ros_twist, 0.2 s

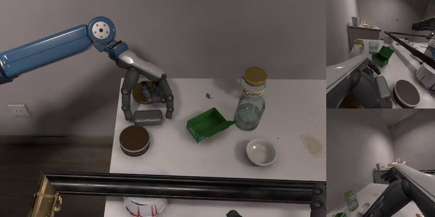R 660 -485 221, 66 53 -53, 75 -54 39, 136, tips 21 -15 175, 30 148 177, 6 149 178, -18 150 173, -40 147 146. L 726 -56 33, -44 -50 -75, -75 66 0, 66, tips 22 -7 176, 22 -127 178, 9 -62 105, -14 -57 94, -31 -56 85. Camera 366 -483 790, 42 43 -80, 71 -70 0

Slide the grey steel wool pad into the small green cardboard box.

right_twist: {linear: {x: 0.000, y: 0.000, z: 0.000}, angular: {x: 0.00, y: 0.00, z: 0.00}}
right_gripper: {position: 0.136}
right_thumb: {thumb_x: 0.000, thumb_y: 0.000, thumb_z: 0.000}
right_index: {index_x: 0.000, index_y: 0.000, index_z: 0.000}
right_middle: {middle_x: 0.000, middle_y: 0.000, middle_z: 0.000}
right_ring: {ring_x: 0.000, ring_y: 0.000, ring_z: 0.000}
right_little: {little_x: 0.000, little_y: 0.000, little_z: 0.000}
left_twist: {linear: {x: 0.000, y: 0.000, z: 0.000}, angular: {x: 0.00, y: 0.00, z: 0.00}}
left_gripper: {position: 0.054}
left_thumb: {thumb_x: 0.002, thumb_y: -0.033, thumb_z: -0.001}
left_index: {index_x: 0.002, index_y: 0.035, index_z: -0.001}
left_middle: {middle_x: 0.000, middle_y: 0.000, middle_z: 0.000}
left_ring: {ring_x: 0.000, ring_y: 0.000, ring_z: 0.000}
left_little: {little_x: 0.000, little_y: 0.000, little_z: 0.000}
